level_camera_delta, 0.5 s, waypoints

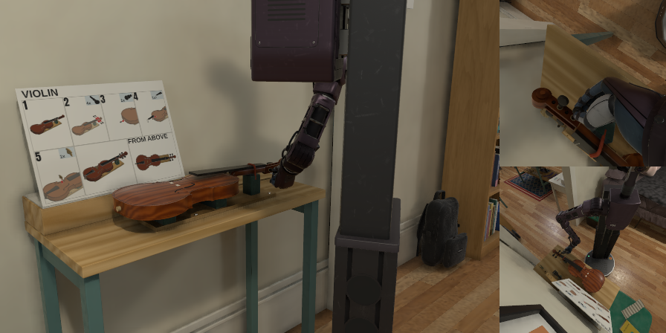R 81 371 1401, -44 -1 90, 13 99 7, 2, tips 12 31 103, 19 46 105, 5 46 105, -8 34 52, -17 33 47. Base. Camera 1248, 0 24 97, 100 1 0

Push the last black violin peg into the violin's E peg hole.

R497500505489499512498t505533480i496481490m498481489r500500497l500501497 B500500500
